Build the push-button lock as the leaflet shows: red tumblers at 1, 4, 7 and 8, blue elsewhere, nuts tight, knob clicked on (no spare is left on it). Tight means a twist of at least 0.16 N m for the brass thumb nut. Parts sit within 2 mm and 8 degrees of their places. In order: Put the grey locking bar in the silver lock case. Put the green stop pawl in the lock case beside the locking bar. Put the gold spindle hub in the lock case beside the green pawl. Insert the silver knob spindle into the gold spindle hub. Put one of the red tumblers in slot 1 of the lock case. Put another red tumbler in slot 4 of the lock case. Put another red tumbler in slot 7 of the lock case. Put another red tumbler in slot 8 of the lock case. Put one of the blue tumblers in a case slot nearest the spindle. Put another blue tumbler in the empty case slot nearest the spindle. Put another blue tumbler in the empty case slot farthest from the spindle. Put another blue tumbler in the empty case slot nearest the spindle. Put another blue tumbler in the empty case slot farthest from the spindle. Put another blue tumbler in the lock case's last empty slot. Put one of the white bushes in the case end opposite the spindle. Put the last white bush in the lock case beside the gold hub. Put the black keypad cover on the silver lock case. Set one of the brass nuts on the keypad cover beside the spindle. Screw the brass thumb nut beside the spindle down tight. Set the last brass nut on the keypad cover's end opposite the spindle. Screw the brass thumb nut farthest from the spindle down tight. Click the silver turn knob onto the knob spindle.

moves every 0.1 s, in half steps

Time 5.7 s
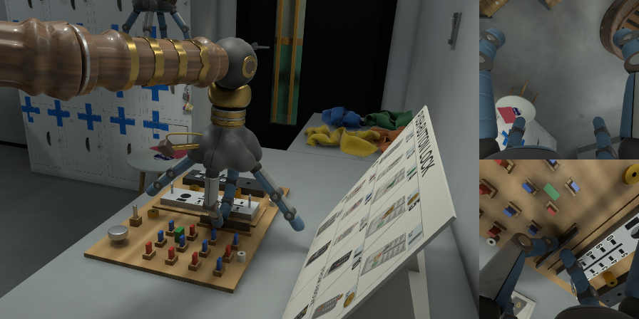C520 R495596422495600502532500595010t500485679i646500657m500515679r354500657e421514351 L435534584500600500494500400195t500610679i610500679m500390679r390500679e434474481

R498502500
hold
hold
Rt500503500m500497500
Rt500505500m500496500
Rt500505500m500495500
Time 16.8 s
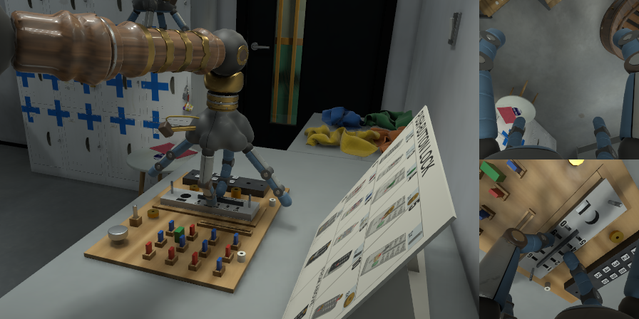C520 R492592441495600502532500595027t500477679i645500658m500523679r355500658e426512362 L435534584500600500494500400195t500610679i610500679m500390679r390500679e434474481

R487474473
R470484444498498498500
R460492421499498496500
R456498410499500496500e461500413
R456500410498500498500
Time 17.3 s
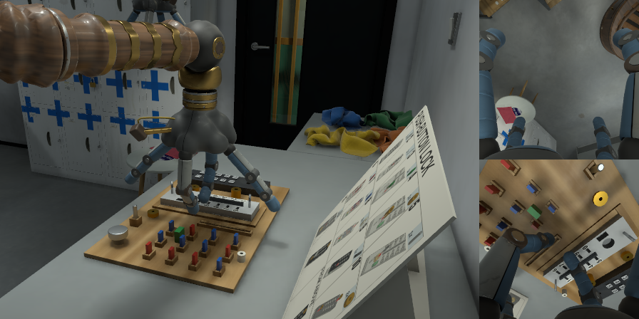C520 R483589423499600500531500595027t500477679i646500657m500523679r354500657e419511345 L435534584500600500494500400195t500610679i610500679m500390679r390500679e434474481

R459498417498498498500
R465502437
R477508459
R489508482
R497504493
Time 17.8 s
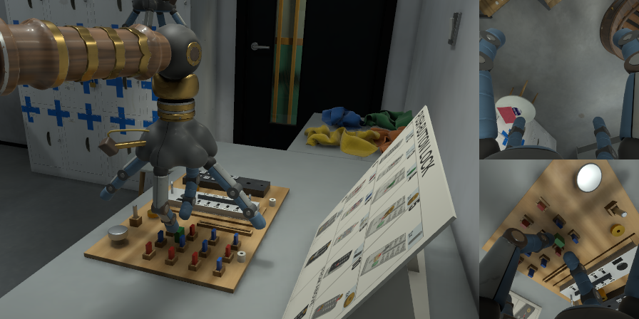C520 R477591411500600500530500595027t500477679i646500657m500523679r354500657e410513331 L435534584500600500494500400195t500610679i610500679m500390679r390500679e434474481

hold
hold
hold
R498510502500504500500
R497520504500508500500e504506509
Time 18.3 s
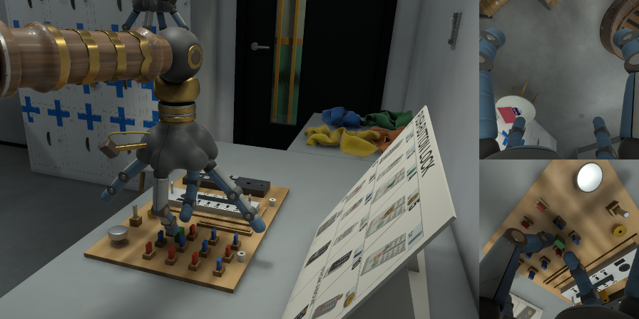C520 R477593411499600500532500595027t500477679i646500657m500523679r354500657e410513331 L435534584500600500494500400195t500610679i610500679m500390679r390500679e434474481

R498522502e503506507
R500516500500502498500e503508507
Re501508504
R496500501
R496498501
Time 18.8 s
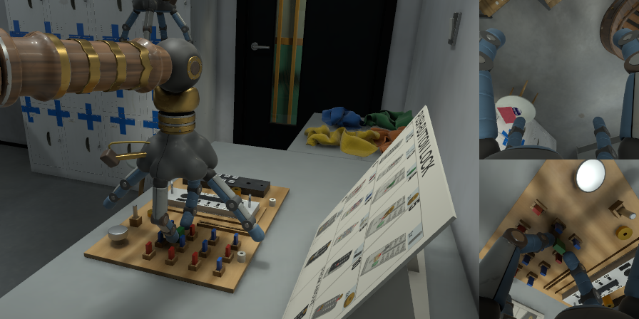C520 R477596411500600500534500594027t500477679i646500657m500523679r354500657e410514331 L435534584500600500494500400195t500610679i610500679m500390679r390500679e434474481

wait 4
R500498502
hold
hold
hold
Rt500505500m500495500
hold
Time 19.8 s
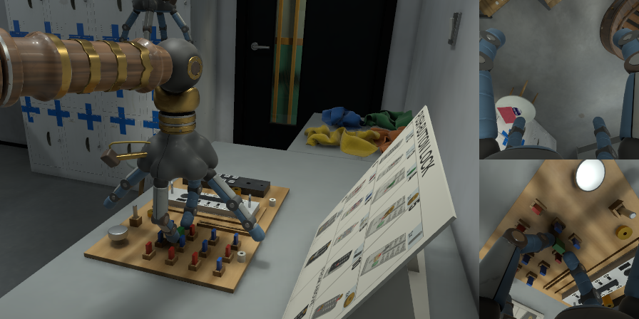C520 R477596411500600500534500594026t500478679i646500657m500523679r354500657e410514332 L435534584500600500494500400195t500610679i610500679m500390679r390500679e434474481

Rt500506500m500494500
Rt500506500m500494500
Rt500501499m500498499
Rt500502498i497500502m500497498r502500502
R497492504i496500504r504500504
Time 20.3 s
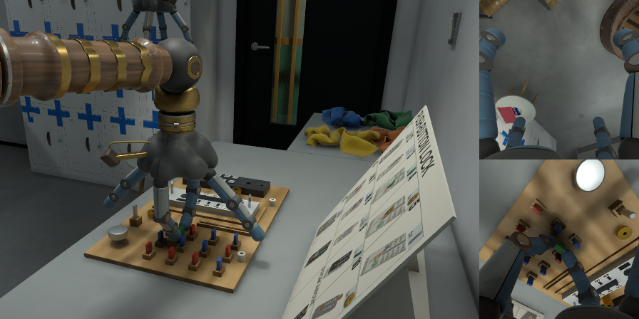C520 R477596411500600500534500594017t500482679i645500658m500519680r355500658e410514332 L435534584500600500494500400195t500610679i610500679m500390679r390500679e434474481

R497478506i496500504r505500504
R494466519498494500500t500502499i496500503r504500504
R492462541498482500500i499500501r503500502
R492468555500462500500i499500500
R492482553500438500500i499500501e526484535
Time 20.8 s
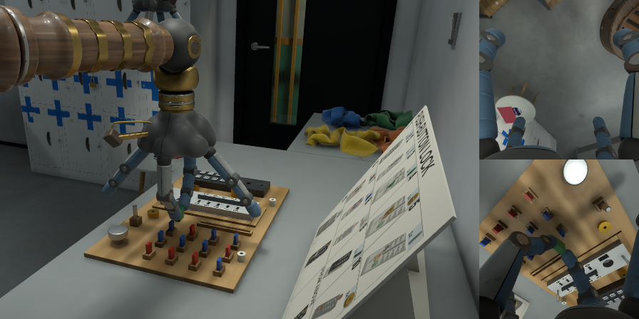C520 R476588419500600500519500598017t500482679i641500662m500519679r361500663e414511336 L435534584500600500494500400195t500610679i610500679m500390679r390500679e434474481

R494492546500422500500e524486535
R494496542500418500500e520488532
R493498539502418500500e519490530
R493498537502418500500e517488528
R493498539500418500500
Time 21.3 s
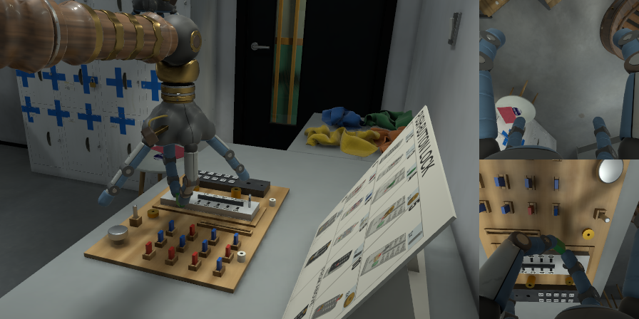C520 R475588430500600500445500584017t500482679i640500663m500519679r361500663e419506343 L435534584500600500494500400195t500610679i610500679m500390679r390500679e434475481

R492498541500418500500
R492500543500426500500
R494502544500440498500e517498538
R493506535500460498500e513498529
R494512519
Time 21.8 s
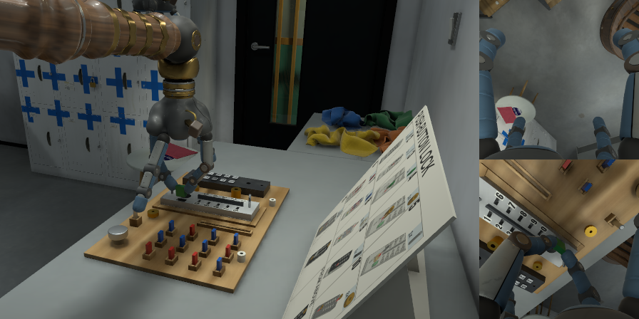C520 R474588442500600499407500536017t500482679i640500663m500519679r361500663e423505352 L435534584500600500494500400195t500610679i610500679m500390679r390500679e434474481

R497512506
hold
R498500500502500500500
hold
R498498500500500500500
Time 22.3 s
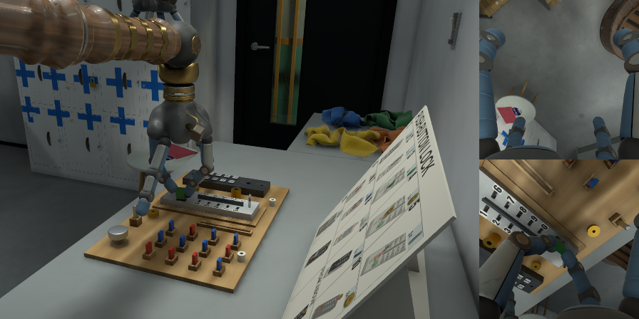C520 R473590443500600500406500535017t500482679i640500663m500519679r361500663e423506352 L435534584500600500494500400195t500610679i610500679m500390679r390500679e434474481

hold
R498498500499498504500
R498500498499496506500
R500500500499496506500
R500502500
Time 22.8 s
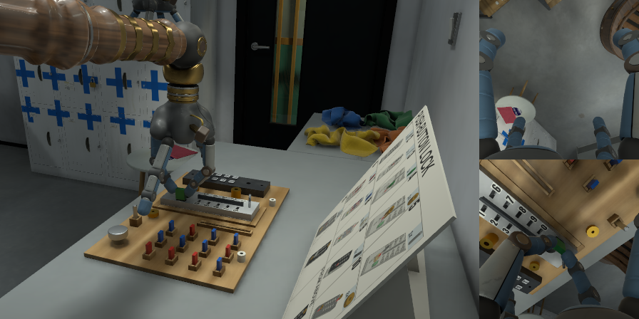C520 R474591443496600499406496533017t500482679i640500663m500518679r361500663e424506354 L435534584500600500494500400195t500610679i610500679m500390679r390500679e434474481

R498504500
R498508500
R498510500
R498510500
hold
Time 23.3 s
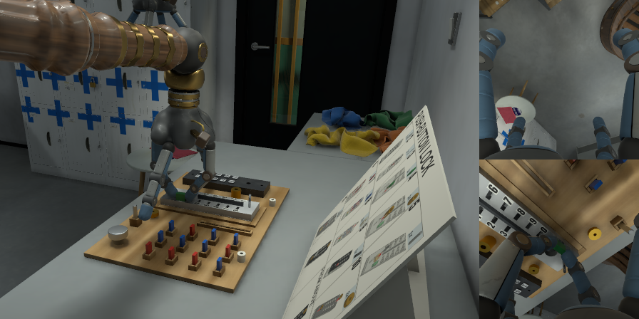C520 R474593443496600499406496533017t500482679i640500663m500519679r361500663e424508354 L435534584500600500494500400195t500610679i610500679m500390679r390500679e434474481

hold
hold
Rt500501500m500498499
Rt500501500m500499500
Rt500499500m500501500
Rt500498500m500502500
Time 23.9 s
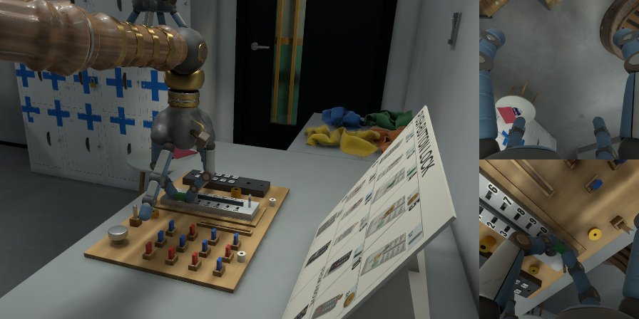C520 R474593443496600499406496533018t500482679i640500663m500519680r361500663e424508354 L435534584500600500494500400195t500610679i610500679m500390679r390500679e434474481

Rt500497500m500503500
Rt500497500m500503500
Rt500494500i502500498m500504500r497500498
Ri504500496m500503499r496500497
Rt500495499i505500496r495500496
